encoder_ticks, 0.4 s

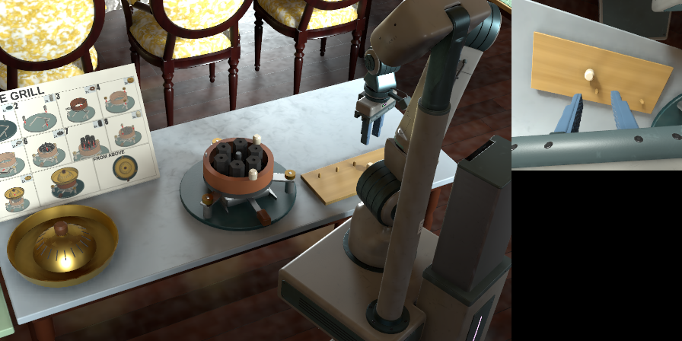R joints -69 -19 -107 134 -27 44 -22, 289 -245 133, 0 0 -100, -4 100 0, 38. Torso joints 481. Base. Camera -562 1066 1259, 53 -56 -63, -71 -71 3
1268,1827,826,3568,1739,2546,1799,38,481,0,0,2048

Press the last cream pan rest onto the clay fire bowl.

1133,1728,662,3589,1572,2465,1891,38,481,0,0,2048
